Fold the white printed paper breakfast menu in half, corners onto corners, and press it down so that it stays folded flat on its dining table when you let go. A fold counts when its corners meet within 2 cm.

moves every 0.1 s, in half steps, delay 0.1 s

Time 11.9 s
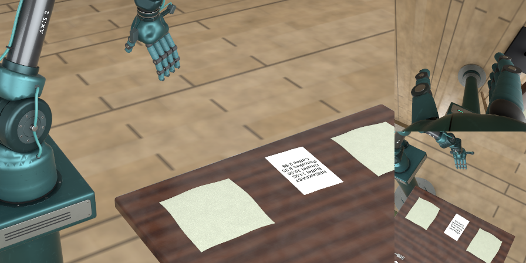C532 R476701671497597524580517442126t500424645i535574647m512574647r488574647l465574647

hold
R513502490498500496500t500503500i500496500m500496500r500496500l500496500
R534504476494502489500t500507500i500493500m500493500r500493500l500493500
R559506459490504484500t500510500i500491500m500491500r500491500l500491500
R577508448487506478500t500510499i500490499m500490499r500490499l500490499
R588510438485506474500t500509499i500490499m500490499r500490499l500490499
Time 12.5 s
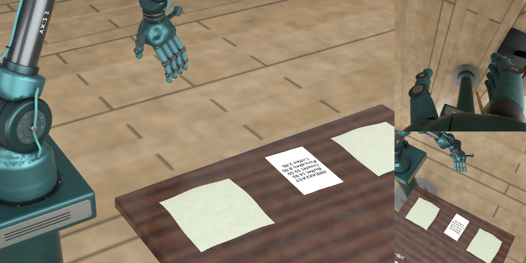C532 R485701665505598519580508440115t500432645i535565647m512565647r488565647l465565647

R590512438485506471500t500508500i500489500m500489500r500489500l500489500
R592512436484506470500t500507499i500490500m500490500r500490500l500490500
R590512438484506470500t500507499i500489500m500489500r500489500l500489500
R592512436484506470500t500507499i500490500m500490500r500490500l500490500
R592512436485506471500t500508500i500495500m500495500r500495500l500495500
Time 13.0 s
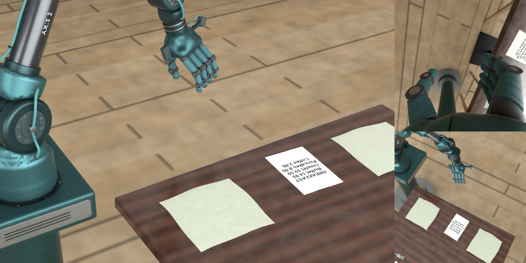C532 R509704648529595506575481437088t500442645i535549646m512549646r488549646l465549646

R590514438485506471500t500509500i500496500m500496500r500496500l500496500
R593514438484506470500t500510500
R590516438484506470500t500503500i500497500m500497500r500497500l500497500
R590516438485506471500i500499500m500499500r500499500l500499500
R592516436485508471500t500502500
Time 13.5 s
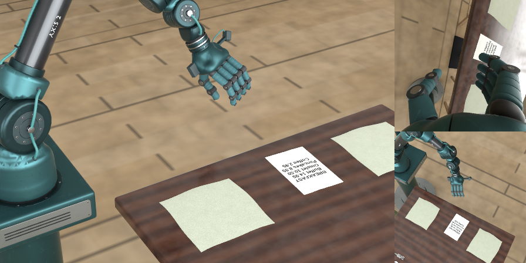C532 R532708632551586492564456438074t500450645i535543646m512543646r488543646l465543646

R593518438484508470500i500499500m500499500r500499500l500499500
R592520439484506470500t500509500i500497500m500497500r500497500l500497500
R592522439484506470500t500502500i500500501m500500501r500500501l500500501
R589524440485506471500t500502500i500500501m500500501r500500501l500500501
R592526439485506471500i500501500m500501500r500501500l500501500
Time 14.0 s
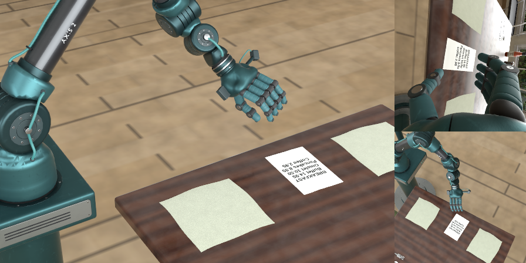C532 R556712616569569477547434442070t500454645i535542647m512542647r488542647l465542647

R587528443485504471500
R577532448485504474500
R562534459488504477500
R546538468492504482500
R527530484495502488500
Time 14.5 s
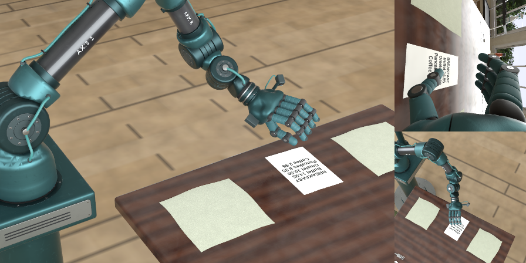C532 R576720602580550467529419449070t500454645i535542647m512542647r488542647l465542647

hold
R503502500
hold
hold
R499524492
R499546483
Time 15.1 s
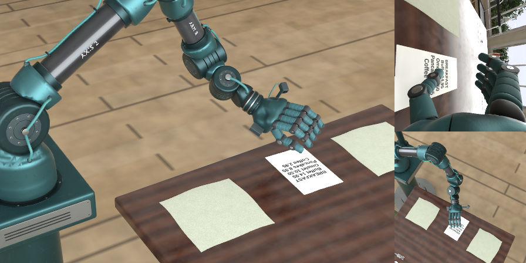C532 R578723601582546466526417450070t500454645i535542647m512542647r488542647l465542647

R497548485
R498532496
R499520502
R500516500
hold
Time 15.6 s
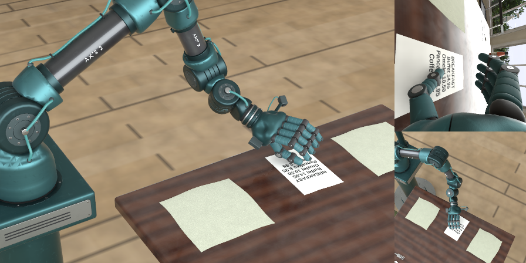C532 R578732599582546466526417450068t500456645i535543647m512543647r488543647l465542647

hold
Rt500494500
Rt500493500
Rt500492500
R500504500t500491500
R497502503t500490500
R494500510t500489500
R490500521t500489500
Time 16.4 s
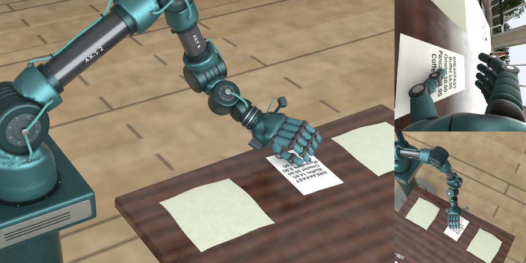C532 R578732599582546466526418450065t500459644i535543647m512543647r488543647l465542647

R484502531t500488500
R479504540
R474504549t500488500
R475504550
R475504550
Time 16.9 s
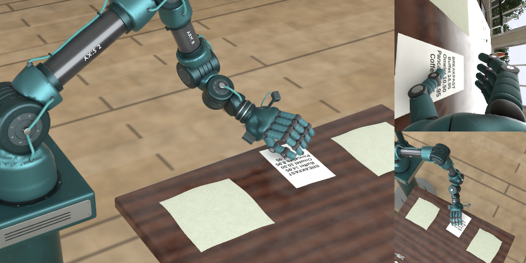C532 R574732607582546466526417450067t500457644i535543647m512543647r488543647l465543647

R475504550t500487500
R475506547
R476506543t500487499
R483506532
R488506524t500486499
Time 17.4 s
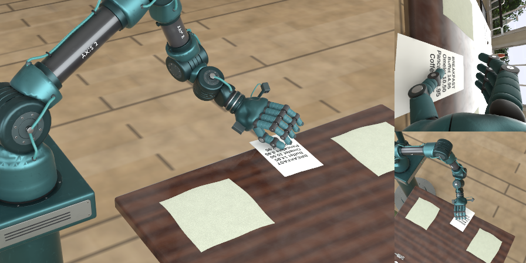C532 R568732618582546466526417450068t500457644i535543647m512543647r488543647l465542647

R491498516
R495486509t500486499
R491480516
R481480537
R470488559t500503500
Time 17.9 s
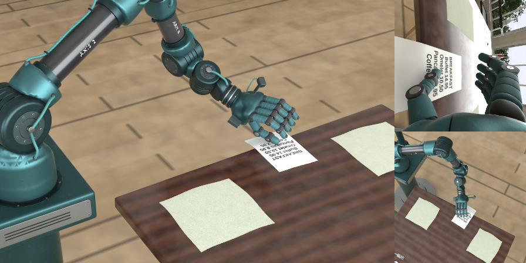C532 R566729622582546466526417450077t500447644i535543647m512543647r488543647l465543647

R463500574t500509501
R462518575t500510501
R467534566
R476536546
R489520522498500499500
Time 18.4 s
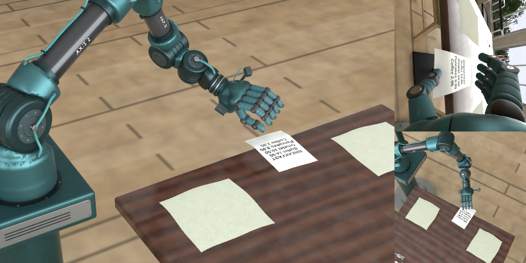C532 R557731639582546466526417450072t500452644i535543647m512543647r488543647l465543647

hold
hold
R500524500
R500546497503500500500
R506550487507500501500
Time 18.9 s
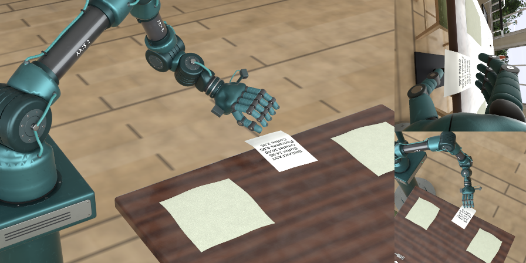C532 R556735642582546466525417450070t500454645i535543647m512543647r488543647l465543647

R512540474510500504500
R518530460515500507500
R521522457518500507500
R520500462522494505500
R515484471526488501500
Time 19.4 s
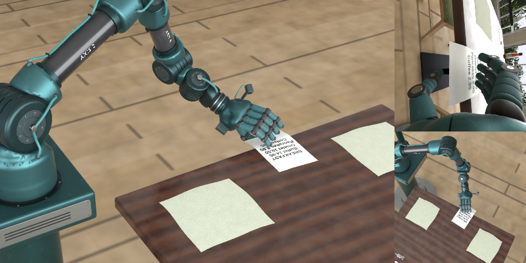C532 R559745635580552470528423442070t500454645i535543647m512543647r488543647l465543647

R508480475530486496500
R504488477531486495500
R502494483532486493500
R499496486533486492500
R498494490533488492500
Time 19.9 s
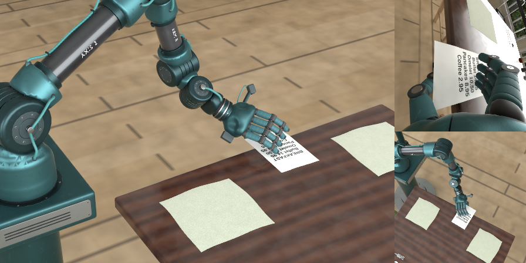C532 R561742629584554493534439428070t500454645i535543647m512543647r488543647l465543647

R495492493533490492500
R495490493536492492500l500499500
R497490492536494492500
R498490493538498493500l500497500
R499490492541500493500t500501500i500498500m500498500r500498500
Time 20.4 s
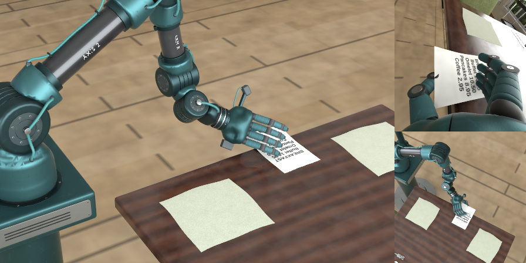C532 R560739628588546515536460416070t500454645i535543647m512543647r488543647l465545646

R501490490541500496500i500499500m500499500r500499500l500499500
R503490487541502498500t500507500i500497500m500497500r500497500l500496501
R506490484541506501500t500514498i500495499m500495499r500495499l500493500
R506492484538506501500t500519497i500493499m500493499r500493499l500491500
R506496484533504505500t500518497i500492499m500492499r500492499l500489500
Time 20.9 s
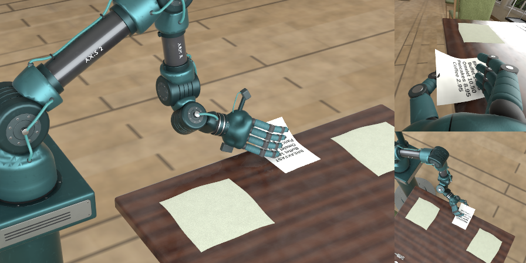C532 R560735625589535527533490406063t500459644i535540647m512540647r488540647l465544646

R506500487529504509500t500515498i500491500m500491500r500491500l500488500
R506502487525504511500t500512498i500491500m500491500r500491500l500487500
R505504488524502512500t500509499i500491500m500491500r500491500l500487500
R504504490526500512500i500493500m500493500r500493500
R504506493526500512500t500502500i500495500m500495500r500495500l500490499
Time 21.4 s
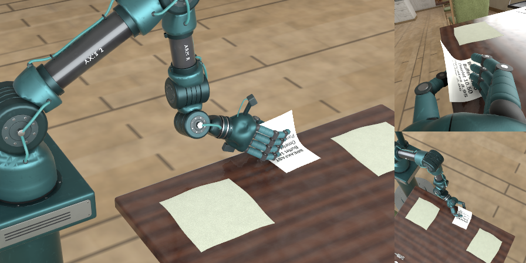C532 R562732620589534531528513405031t500478642i535527646m512527646r488527646l465534646

R504506495524500515500t500500501i500497500m500497500r500497500l500492500
R505506497524498518500i500497500m500497500r500497500
R507506495523494520500l500497500
R507506492523494520500t500501500i500498500m500498500r500498500l500498500
R507506492524494518500t500507499i500496500m500496500r500496500l500497500
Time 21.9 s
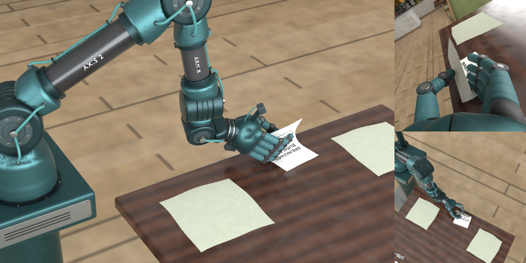C532 R564732617585538537524535410024t500480642i535521646m512521646r488521646l465522646

R508508491523494517500t500510497i500495499m500495499r500495499l500496500
R509508492524492518500t500511497i500494499m500494499r500494499l500496500
R510508495523490520500t500510497i500494499m500494499r500494499l500497500
R508510494523490520500t500508498i500495499m500495499r500495499l500498500
R509510492523490517500t500506498i500496499m500496499r500496499l500498500
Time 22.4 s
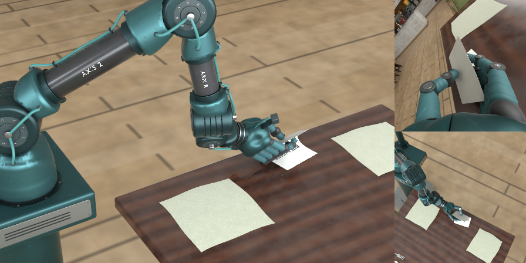C532 R566732614576543548520555419008t500489640i535515645m512515645r488515645l465514644

R509510492523488517500t500505499i500496500m500496500r500496500l500498501
R508510494521488515500t500504499l500499501
R504508498514492512500t500503500i500497500m500497500r500497500
Rt500501501i500498500m500498500r500498500
Rt500497503i500499501m500499501r500499501l500503502
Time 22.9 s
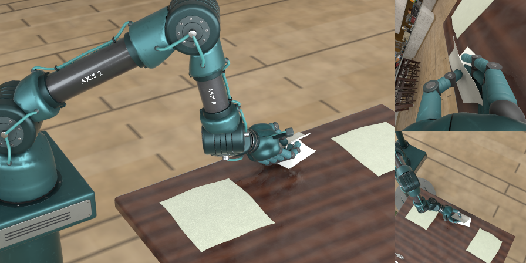C532 R568733612566544561517570431000t500495639i535509645m512510645r488510645l465508644

Rt500495503i500501501m500500501r500500501
Rt500495503
Ri500500501
Rt500496502i500500501l500503502
hold
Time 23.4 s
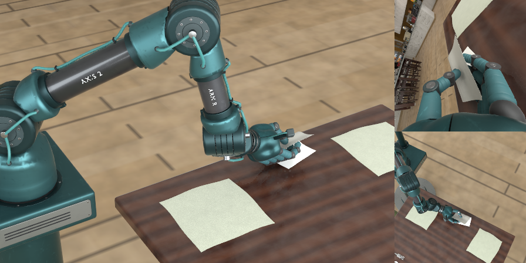C532 R568733612566544561517571431000t500491642i535509646m512509646r488509646l465508645

hold
Rt500498501m500500501r500501501l500503501
R500504503t500498501
R503500503497496497500
R507496501494492498500
R511494499490490496500t500498501i500501500m500501500l500504501
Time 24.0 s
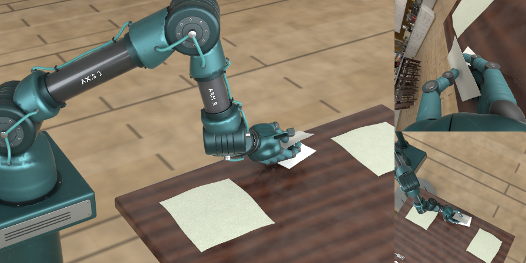C532 R568733612565544562518570431004t500488643i535509646m512510647r488510646l465509646

R513496498484490494500t500496501i500504500m500504500r500503500l500505500
R511498499481490494500t500494501i500507500m500507500r500506500l500506500
R510500498481490494500t500499500i500502500m500502500r500501500l500500501
R510500498481490494500t500497500i500503500m500503500r500503500l500502500
R510500501480490493500t500494500i500505500m500505500r500505500l500505500
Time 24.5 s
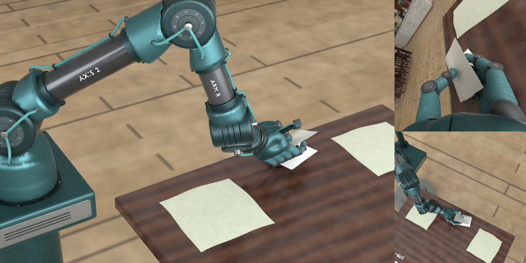C532 R571732611562550561528559424011t500484644i535514646m512514647r488514647l465514647

R509498502482490493500t500493500i500506500m500506500r500506500
R508498499482490493500t500499500i500501500m500501500r500501500l500501500
R508500499482492493500t500497500i500502500m500502500r500502500l500501500
R509500502481492491500t500495500i500504500m500504500r500505500l500504500
R507500501481494491500i500505500m500505500l500505500
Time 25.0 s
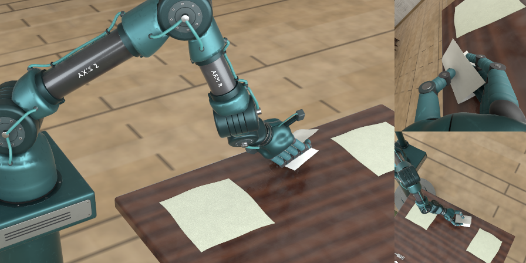C532 R573732611560555557538544418020t500480644i535518646m512519647r488518646l465518647

R507500501481494491500t500499500i500501500m500501500r500501500l500501500
R507500501479492490500t500497500i500502500m500502500r500502500l500503500
R508502499475490486500t500499500i500501500m500501500r500501500l500501500
R508502499472490486500t500495500i500504500m500504500r500504500l500505500
R507502498472490489500t500493500i500507500m500507500r500507500l500508500
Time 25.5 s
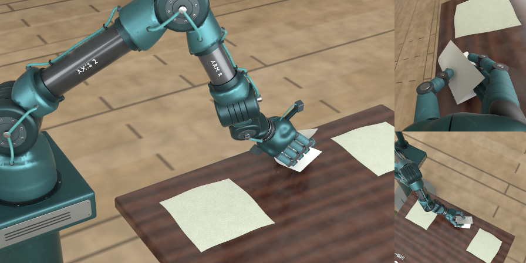C532 R575733611562560551548523415029t500476644i535522646m512523647r488523647l465521646

R504500498480494493500t500492500i500507500m500507500r500507500l500510500
R503500500490498496500t500494500l500509500
Rl500504500
Rl500500501
Rl500498500
